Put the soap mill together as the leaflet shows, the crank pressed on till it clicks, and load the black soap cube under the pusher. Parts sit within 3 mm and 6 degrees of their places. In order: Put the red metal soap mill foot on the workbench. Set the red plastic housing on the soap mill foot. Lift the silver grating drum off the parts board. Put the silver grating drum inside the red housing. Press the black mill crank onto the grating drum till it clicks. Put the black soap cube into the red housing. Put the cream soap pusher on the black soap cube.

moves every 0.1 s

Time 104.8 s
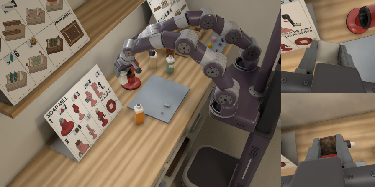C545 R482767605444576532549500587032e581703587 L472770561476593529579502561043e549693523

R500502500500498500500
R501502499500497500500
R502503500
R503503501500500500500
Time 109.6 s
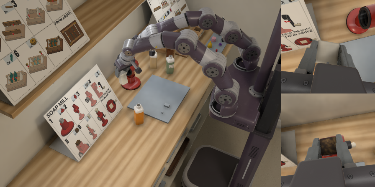C545 R481767605444577531548500588032e581704587 L472770561476593529579502561043e549693523

R502503501
R502503501
R502503501
R502503501
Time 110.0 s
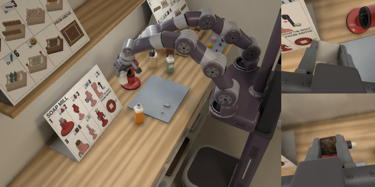C545 R481769605444577530548500588032e581704588 L472770561476593529579502561043e549693523

R502503501
R502502501
hold
hold
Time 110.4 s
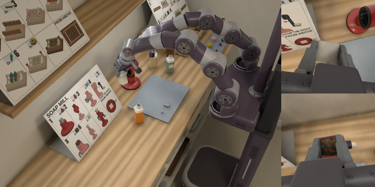C545 R481770606444577531548500588032e580705588 L472770561476593529579502561043e549693523

R502499500500500500523
hold
hold
hold
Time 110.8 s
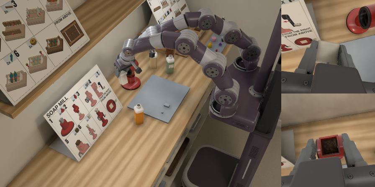C545 R481770605444577531548500588055e580705588 L472770561476593529579502561043e549693523

hold
hold
R502498501
R506489499 L511491504501498501500
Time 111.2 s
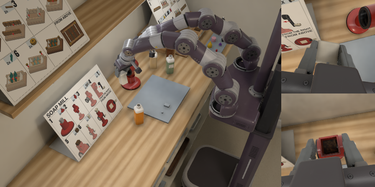C545 R482770606444577531548500588055e581705588 L472770561476593529579502561043e549693523

R512476496 L525480510503494503500
R520465498 L536470515504491505500
R526463505 L539466517505491505500
R528465517 L535469524505490505500
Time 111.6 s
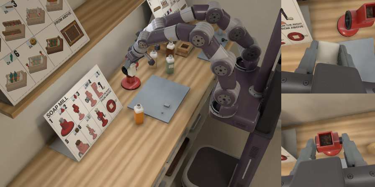C545 R490757606443576530547500588055e588695588 L486758567465589531571503571043e563684522

R525471529 L526474532506489505500
R523474538 L513482541506489506500
R523474541 L501491547506490506500
R524473540 L491498549506490505500
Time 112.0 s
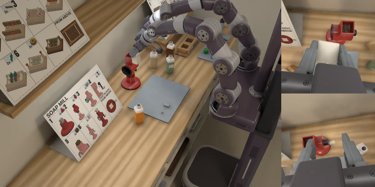C545 R499746621443577530547500588055e598687594 L490752584453583531558502581043e570681526

R524473539 L486502548506491505500
R524472539 L483504547505492505500
R524472540 L482506546505492505500
R518479530 L487505534504494504500
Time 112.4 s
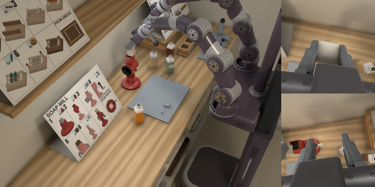C545 R508735638443577530547500588055e606682599 L482755603445578530548500588043e564690539

R508489514 L494502516
hold
hold
R501499498500500500500
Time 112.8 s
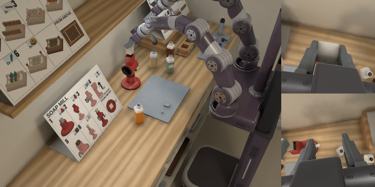C545 R509733639444577530547500588055e607682600 L481755605444577530547500588043e562692541

hold
L500501500
L500507501
L500512501500500501500
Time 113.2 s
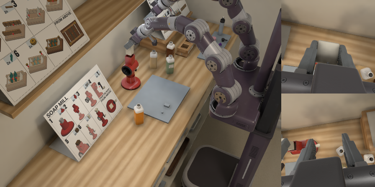C545 R509733640444577530547500588055e607682600 L481757606444577530547500588043e562692542

L501509500
hold
hold
L501499499
hold
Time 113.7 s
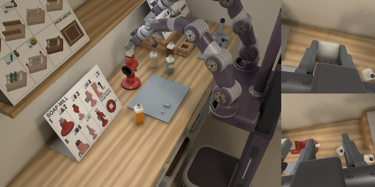C545 R509733640444577530547500588055e607682600 L481759606443577530547500588043e562693542

L500501500
L500502500
L501502500
L501502499
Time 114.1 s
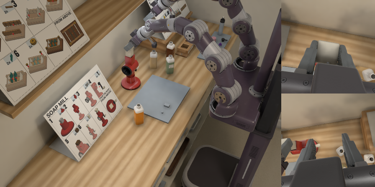C545 R509733640444577530547500588055e607682600 L481760606443577530547500588043e561694543

L501503499
L501503499
L501504500
L501504500
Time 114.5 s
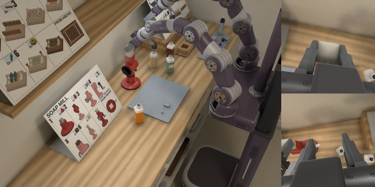C545 R509733640444577530547500588055e607682600 L481762606443577530547500588043e561694543

L501504500
L501504499
L501505500
L501504500
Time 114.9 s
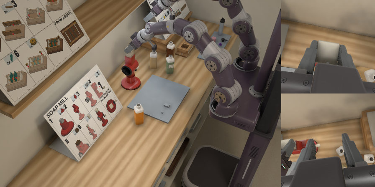C545 R509733640444577530547500588055e607682600 L481764606443577530547500588043e561695543

hold
hold
hold
L501499500500500500523
hold
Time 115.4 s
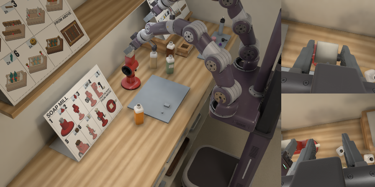C545 R509733640444577530547500588055e607682600 L481764607443577530547500588065e560695544

hold
L501497499
L507485496
L514472492
